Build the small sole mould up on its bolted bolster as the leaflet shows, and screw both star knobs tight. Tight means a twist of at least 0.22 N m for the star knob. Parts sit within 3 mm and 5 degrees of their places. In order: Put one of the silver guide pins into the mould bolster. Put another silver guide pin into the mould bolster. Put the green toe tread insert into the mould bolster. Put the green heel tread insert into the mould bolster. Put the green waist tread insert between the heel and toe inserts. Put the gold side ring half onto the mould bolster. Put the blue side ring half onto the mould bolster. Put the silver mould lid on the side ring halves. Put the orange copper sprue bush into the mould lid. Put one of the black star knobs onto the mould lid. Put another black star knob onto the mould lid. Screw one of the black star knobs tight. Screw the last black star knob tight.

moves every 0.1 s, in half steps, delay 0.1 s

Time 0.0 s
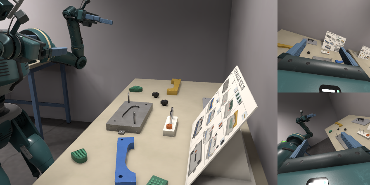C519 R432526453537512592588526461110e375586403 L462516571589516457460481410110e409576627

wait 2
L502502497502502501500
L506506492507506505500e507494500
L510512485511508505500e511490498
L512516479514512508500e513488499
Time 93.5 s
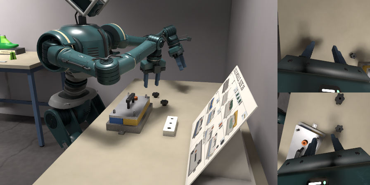C519 R519592546492599515586499552053e476554481 L563584600536592484459500409058e520558676

R559538534484438484504
R559542534484438484500
R551548528488448486500
R535558520492464490500
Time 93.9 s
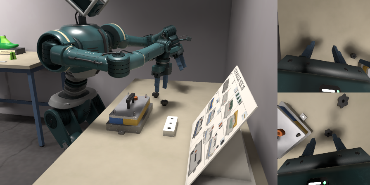C519 R531600553498600501556500583057e483553495 L563584600536592484459500409058e520558676

R518552510496480495500
R507528505
hold
hold
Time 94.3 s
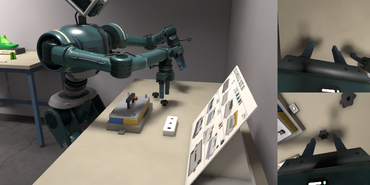C519 R533607554500600499548501588057e484555498 L563584600536592484459500409058e520558676

hold
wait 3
R500522497501498498500
R500542497
R500550497500498500500
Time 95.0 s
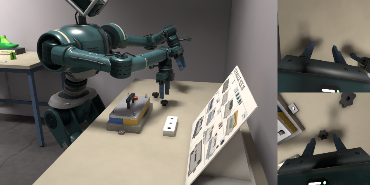C519 R533610554501600500548500588057e483558497 L563584600536592484459500409058e520558676

R500542500
R499524502
R500508500
hold
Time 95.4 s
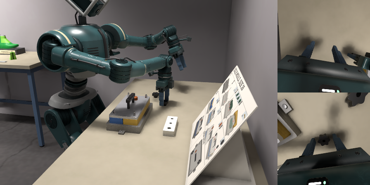C519 R533617554500600500547500588057e483560498 L563584600536592484459500409058e520558676

R501500498498500499460
R500500500500500500460
R500500500500500500460
R500500500500500500460
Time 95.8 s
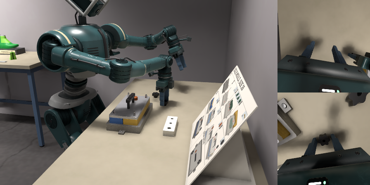C519 R533617554501600500547500588038e483560498 L563584600536592484459500409058e520558676

R500500500500500500466
R500500500
hold
hold
R500466497 L468514487503500509500
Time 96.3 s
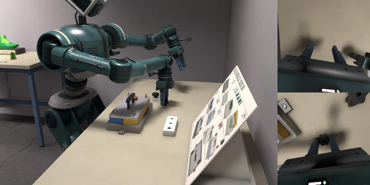C519 R533617554501600500547500588033e483560498 L563584600536592484459500409058e520558676

R495434489500498500500 L435530471507500517500
R482424466500494500500 L414538459508500523500
R470436442500490500500 L408540458510500524500
R461448424500486500500 L406540456511500527500e530522453
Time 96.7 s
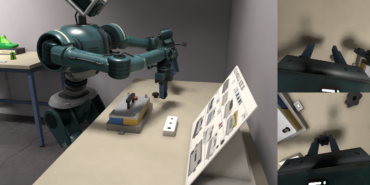C519 R529603547501600500544500590033e481553490 L547591594522597490459500409058e524563669

R455458417499484502500 L408540458511500527500e531504456
R453462414499484502500 L408542460512500525500e530500453
R454464412499484502500 L414544462510500524500e528498453
R453470411499484502500 L438552474507500517500
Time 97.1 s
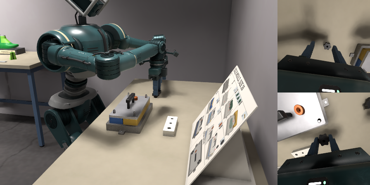C519 R520595529501600499533500594033e470550473 L527600586504600498459500409058e530563659

R453474411499484502500 L466554486503500509500
R453478411500484500500 L486536495
R454484409502484501500 L497512498
R452490408499484502500
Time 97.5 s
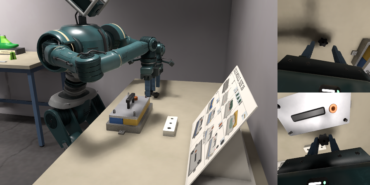C519 R509590511502600500521500598033e455548459 L523608584500600499459499409058e530566657

R452496408499484502500 L500500500
R451498410499484502500
R453502414500486500500
R465518434500490500500
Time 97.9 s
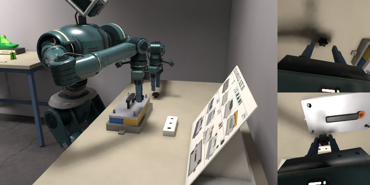C519 R499590492501600500510500599033e437548450 L523608584500600499459499409058e530566657

R478532458499494502500
R491526481
hold
hold
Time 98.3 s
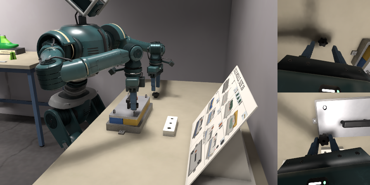C519 R496594486500600499507501600033e432550448 L523608584500600499459499409058e530566657

hold
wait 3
R500504500
R498508499501500498500
R498512499
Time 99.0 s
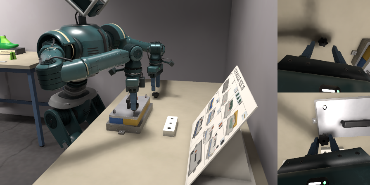C519 R496595486500600499508501600033e432550448 L523608584500600499459499409058e530566657

R500516500
R500520500
R500522500
R500514500
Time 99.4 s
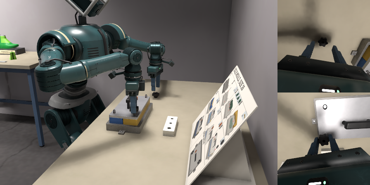C519 R496598486501600500508500600033e431552448 L523608584500600499459499409058e530566657

R500506500
hold
hold
hold
L500522503
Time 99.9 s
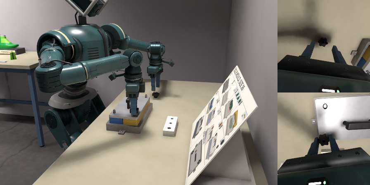C519 R496599486501600500508500600033e431552448 L523608584500600499459499409058e530566657

L501544506500498500500
L501552506
L500542503
L500524500
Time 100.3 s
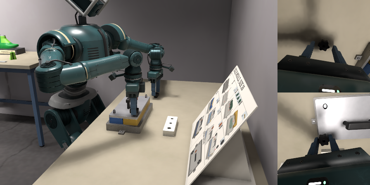C519 R496599486501600500508500600033e431552448 L523617585499600499460499408058e528570659

L500508500
hold
L500500500500500500460
L500500500500500500460
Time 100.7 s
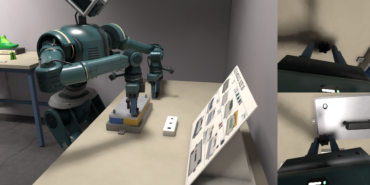C519 R496599486501600500508500600033e431552448 L523618585500600499460499408057e528570659

L500500500500500500460
L500500500500500500460
L500500500500500500466
hold
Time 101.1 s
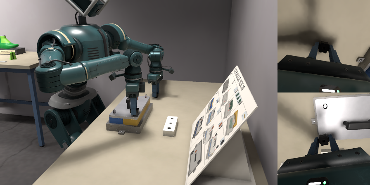C519 R496599486501600500508500600033e431552448 L523618585499600499460499408033e528570659

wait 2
L497464498500498500500
L491430491500494500500
L476426471500484500500e529476459
L460446453500472500500e537474436
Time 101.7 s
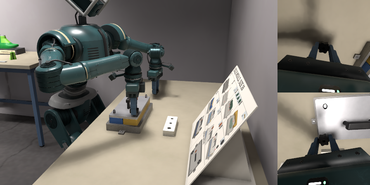C519 R496599486501600500508500600033e431552448 L522609583500600499463499407033e531567655

L451462441500464500500e541466421
L449470440499462502500e534464419
L448474442500462503500e530462419
L448476442500462503500e523462414
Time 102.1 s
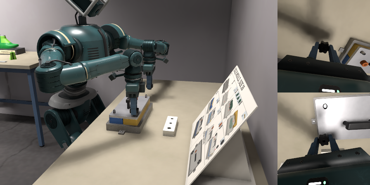C519 R496599486501600500508500600033e431552448 L511601572500600499488499401033e539559638

L449476440500462500500e517464409
L449474440500462500500e510472409
L448474442499462502500e503472412
L448476442499462502500e497460413
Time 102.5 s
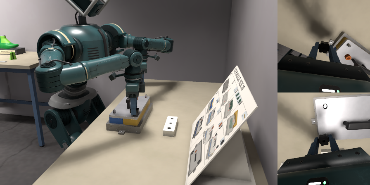C519 R496599486501600500508500600033e431552448 L500596560499600500515500401033e541553619

L448476442500462500500e494460415
L451480444500464500500e489476422
L460502455499472502500e486496439
L475520470497482500500
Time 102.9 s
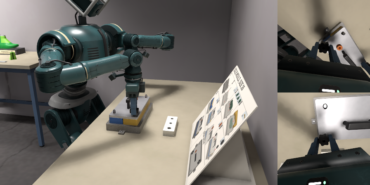C519 R496599486501600500508500600033e431552448 L490592548499600500541501409033e538547603

L489520485498490499500
L496508495
hold
hold
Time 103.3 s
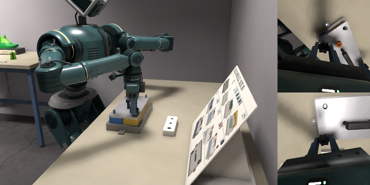C519 R496599486501600500508500600033e431552448 L487595545499600500547500412033e537548600

hold
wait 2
L500504500
L500508500502500501500
L501514498
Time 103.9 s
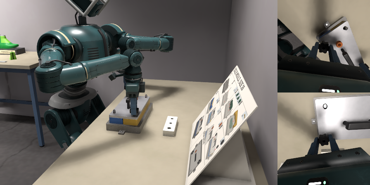C519 R496599486501600500508500600033e431552448 L487596545499600500546500411033e537548600

L500518500
L500520500
L500520500
L500514500
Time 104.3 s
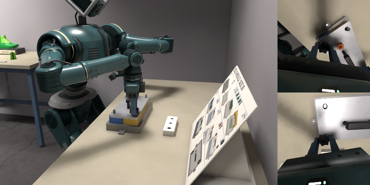C519 R496599486501600500508500600033e431552448 L487599545499600500546501411033e537551601

hold
hold
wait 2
R497502500500544500500 L500500500500546500500
R497502500500590500500 L500500500500592500500
